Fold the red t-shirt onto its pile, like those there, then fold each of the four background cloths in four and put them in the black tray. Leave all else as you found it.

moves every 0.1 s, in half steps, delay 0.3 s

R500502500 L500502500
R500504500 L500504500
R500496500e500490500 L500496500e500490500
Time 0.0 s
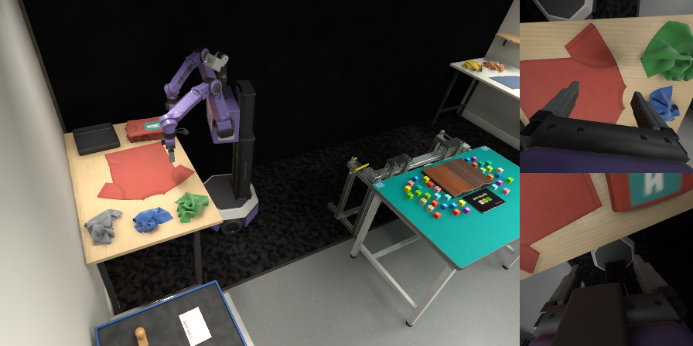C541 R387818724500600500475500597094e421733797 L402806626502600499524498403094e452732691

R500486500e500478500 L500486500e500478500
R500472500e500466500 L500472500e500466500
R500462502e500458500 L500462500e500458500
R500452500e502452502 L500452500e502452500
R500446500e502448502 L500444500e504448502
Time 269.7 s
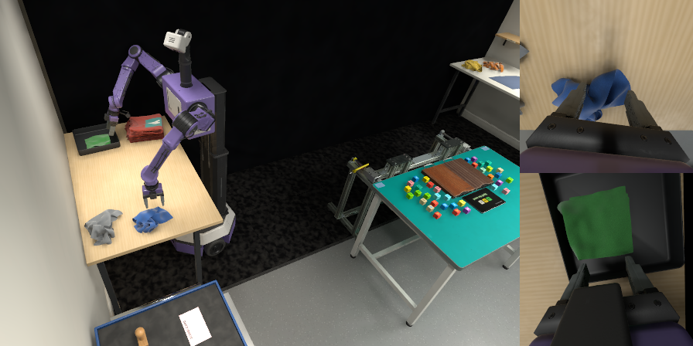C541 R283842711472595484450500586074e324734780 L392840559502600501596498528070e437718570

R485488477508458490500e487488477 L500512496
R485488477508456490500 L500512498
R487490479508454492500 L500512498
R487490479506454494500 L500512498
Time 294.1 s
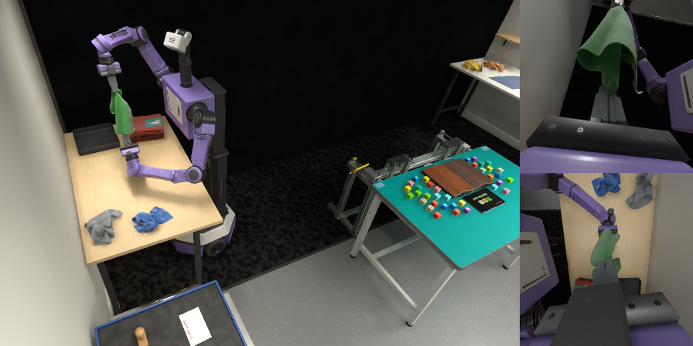C541 R341724637516597479420501440002e346686728 L339782635467428561586503551005e442811593

hold
hold
hold
hold
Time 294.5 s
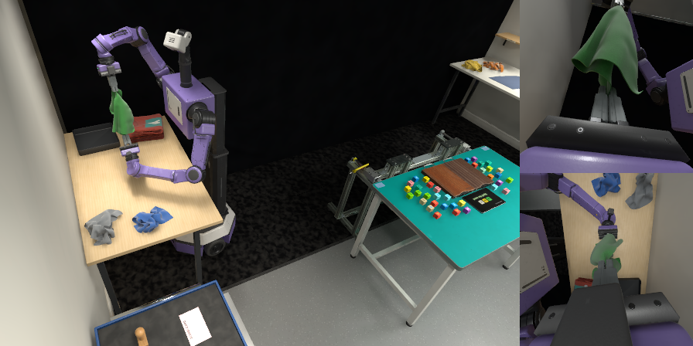C541 R341724637516597479420501440002e346686728 L339782635467428561586503551005e442811593

hold
hold
hold
hold
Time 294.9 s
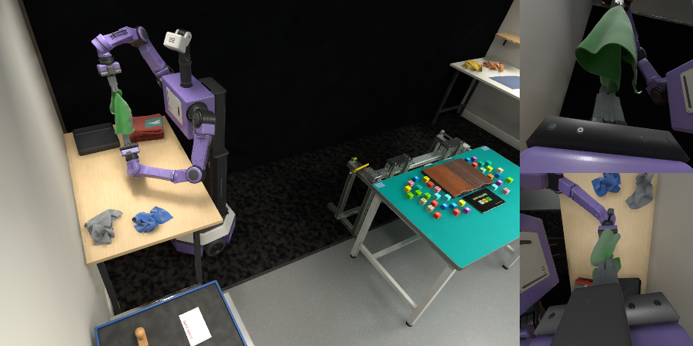C541 R341724637516597479420501440002e346686728 L339782635467428561586503551002e442811593

hold
hold
hold
hold
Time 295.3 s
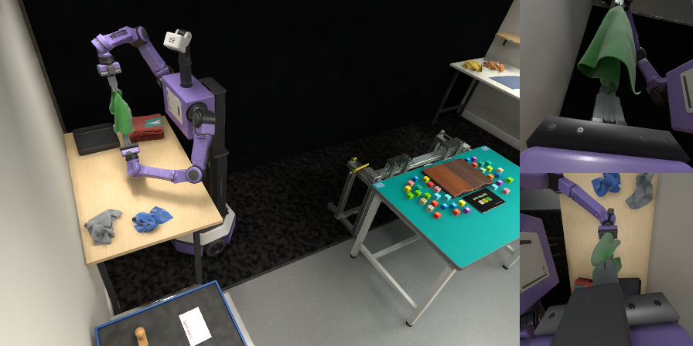C541 R341724637516597479420501440002e346686728 L339782635467428561586503551002e442811593

hold
hold
hold
hold
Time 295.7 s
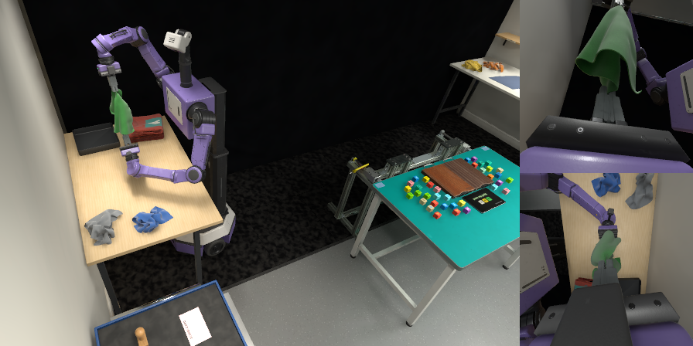C541 R341724637516597479420501440002e346686728 L339782635467428561586503551002e442811593

hold
hold
hold
hold
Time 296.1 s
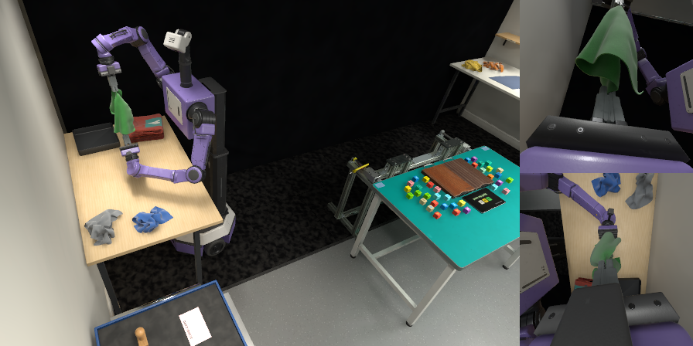C541 R341724637516597479420501440002e346686728 L339782635467428561586503551002e442811593

L500506498498500500500
R500506502 L502504496494500498500
R498508504 L504500490488500493500
R498508506500502500500 L509496484483500489500
